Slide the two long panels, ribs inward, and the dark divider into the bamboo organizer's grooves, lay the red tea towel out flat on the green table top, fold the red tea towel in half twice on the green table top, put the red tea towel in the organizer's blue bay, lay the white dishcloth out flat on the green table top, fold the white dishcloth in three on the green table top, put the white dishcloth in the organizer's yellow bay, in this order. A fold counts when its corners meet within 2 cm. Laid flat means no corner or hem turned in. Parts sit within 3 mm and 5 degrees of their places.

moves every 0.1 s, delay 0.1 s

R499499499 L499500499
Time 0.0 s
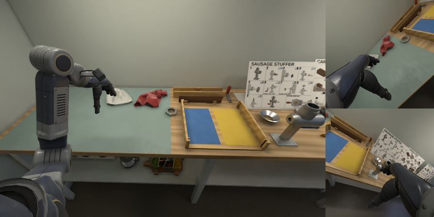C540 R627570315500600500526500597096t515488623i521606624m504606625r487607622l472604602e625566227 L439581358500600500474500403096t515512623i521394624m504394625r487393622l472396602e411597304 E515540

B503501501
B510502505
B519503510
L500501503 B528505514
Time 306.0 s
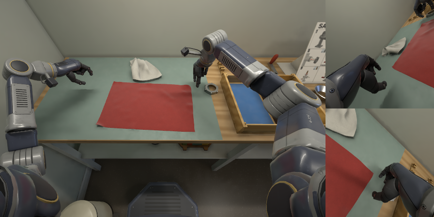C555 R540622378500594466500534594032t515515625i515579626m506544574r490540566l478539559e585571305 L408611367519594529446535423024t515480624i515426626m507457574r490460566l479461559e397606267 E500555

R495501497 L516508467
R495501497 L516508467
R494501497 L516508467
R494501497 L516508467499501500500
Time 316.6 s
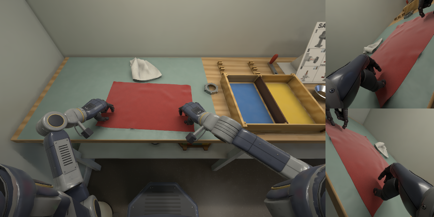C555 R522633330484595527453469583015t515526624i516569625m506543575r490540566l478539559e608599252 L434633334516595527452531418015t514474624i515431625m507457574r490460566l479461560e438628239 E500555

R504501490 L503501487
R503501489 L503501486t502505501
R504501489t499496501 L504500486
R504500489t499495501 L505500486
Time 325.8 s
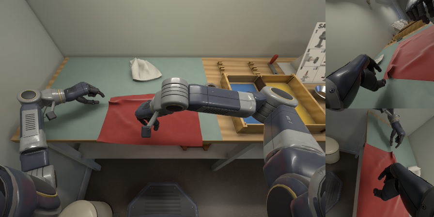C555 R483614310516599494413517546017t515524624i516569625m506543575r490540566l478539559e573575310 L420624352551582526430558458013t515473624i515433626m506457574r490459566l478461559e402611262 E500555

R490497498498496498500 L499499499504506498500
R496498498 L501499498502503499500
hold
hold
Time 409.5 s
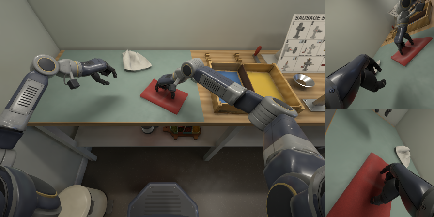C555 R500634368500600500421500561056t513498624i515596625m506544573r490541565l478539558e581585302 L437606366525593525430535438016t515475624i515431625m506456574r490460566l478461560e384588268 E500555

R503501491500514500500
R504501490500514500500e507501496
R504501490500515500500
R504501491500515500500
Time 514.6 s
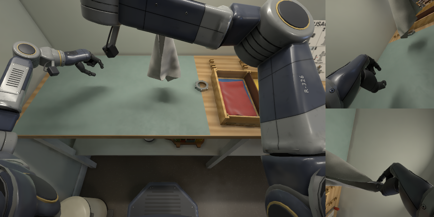C555 R494539365573543553443497582000t514540624i516553625m507545563r489543556l478542551e547529312 L420602377529593524429538440021t514478624i515428625m506457574r490460566l478461560e385582277 E500555

hold
hold
hold
hold
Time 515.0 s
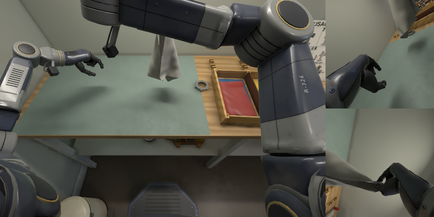C555 R494539365573543553443497582000t514540624i516553625m507545563r489543556l478542551e547529312 L420602377529593524429538440021t514478624i515428625m506457574r490460566l478461560e385582277 E500555

hold
hold
hold
hold
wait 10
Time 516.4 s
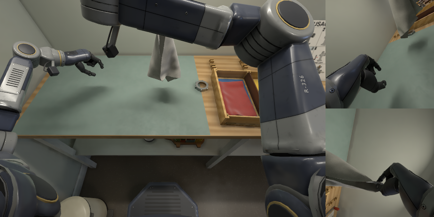C555 R494539365573543553443497582000t514540624i516553625m507545563r489543556l478542551e547529312 L420602377529593524429538440021t514478624i515428625m506457574r490460566l478461560e385582277 E500555

hold
hold
hold
hold
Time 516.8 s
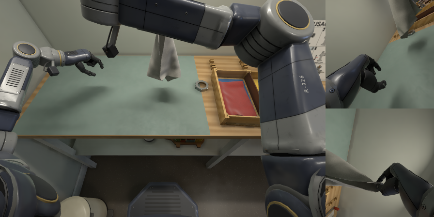C555 R494539365573543553443497582000t514540624i516553625m507545563r489543556l478542551e547529312 L420602377529593524429538440021t514478624i515428625m506457574r490460566l478461560e385582277 E500555

hold
hold
hold
hold
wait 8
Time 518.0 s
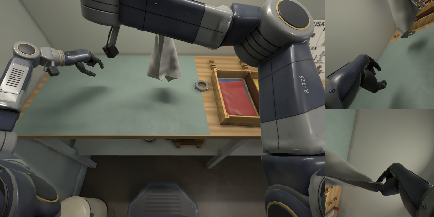C555 R494539365573543553443497582000t514540624i516553625m507545563r489543556l478542551e547529312 L420602377529593524429538440021t514478624i515428625m506457574r490460566l478461560e385582277 E500555

hold
hold
hold
hold
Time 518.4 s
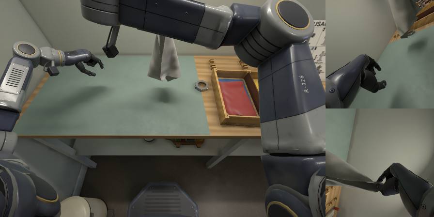C555 R494539365573543553443497582000t514540624i516553625m507545563r489543556l478542551e547529312 L420602377529593524429538440021t514478624i515428625m506457574r490460566l478461560e385582277 E500555

hold
hold
hold
hold
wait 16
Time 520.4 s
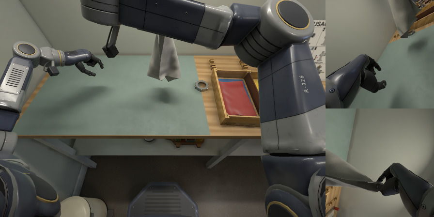C555 R494539365573543553443497582000t514540624i516553625m507545563r489543556l478542551e547529312 L420602377529593524429538440021t514478624i515428625m506457574r490460566l478461560e385582277 E500555

hold
hold
hold
hold
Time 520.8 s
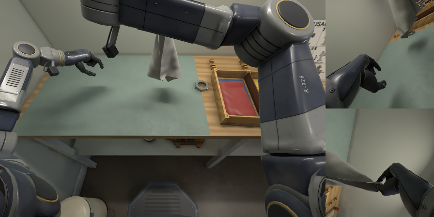C555 R494539365573543553443497582000t514540624i516553625m507545563r489543556l478542551e547529312 L420602377529593524429538440021t514478624i515428625m506457574r490460566l478461560e385582277 E500555

hold
hold
hold
hold
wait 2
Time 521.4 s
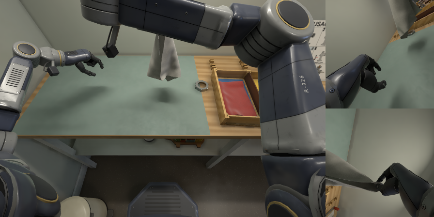C555 R494539365573543553443497582000t514540624i516553625m507545563r489543556l478542551e547529312 L420602377529593524429538440021t514478624i515428625m506457574r490460566l478461560e385582277 E500555

hold
hold
hold
hold
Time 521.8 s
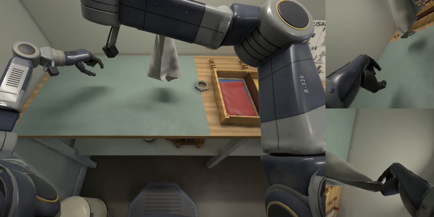C555 R494539365573543553443497582000t514540624i516553625m507545563r489543556l478542551e547529312 L420602377529593524429538440021t514478624i515428625m506457574r490460566l478461560e385582277 E500555

hold
hold
hold
hold
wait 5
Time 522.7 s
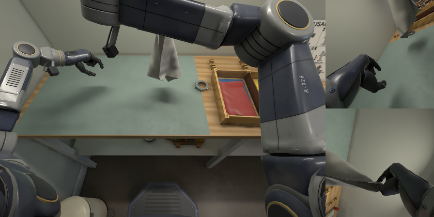C555 R494539365573543553443497582000t514540624i516553625m507545563r489543556l478542551e547529312 L420602377529593524429538440021t514478624i515428625m506457574r490460566l478461560e385582277 E500555

hold
hold
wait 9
R502499499 L502499499
L503499498499499499500
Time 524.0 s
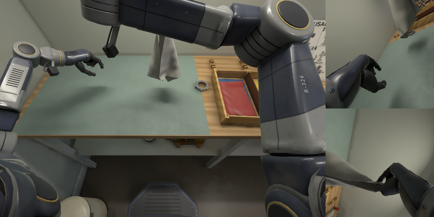C555 R494539365573543553443497582000t514540624i516553625m507545563r489543556l478542551e548529312 L420602377529593524429538440021t514478624i515428625m506457574r490460566l478461560e385582277 E500555

R502500499500501500500 L505498497498498497500
R502500500 L506498496498497495500
R501500501500501500500 L508498496497496493500
R501500502500502500500 L509499496495495491500
